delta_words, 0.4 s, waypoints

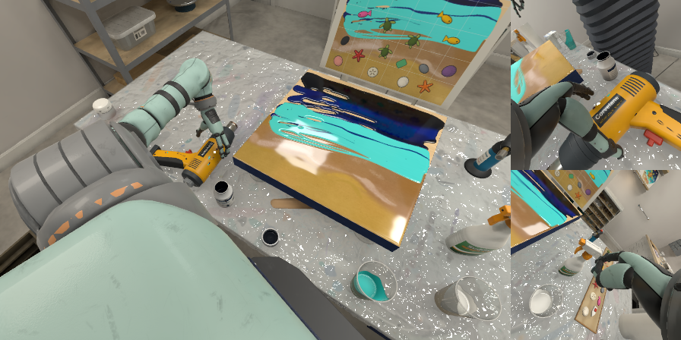R 436 406 52, 0 100 -1, 61 0 79, 0, tips 27 65 79, 24 92 102, 5 34 54. L -165 594 476, -29 95 -15, -74 -12 66, 81, tips 13 16 100, 18 -95 101, 3 -95 102. Base. Head 48 55. Camera 668, -4 84 54, 100 4 0

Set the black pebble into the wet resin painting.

R right 0t500501500i499501500m500500500 L right 3 up 81 away 2 tipaway 8 ccw 17 tipright 13t500500500i500500500m500500500 B500500500
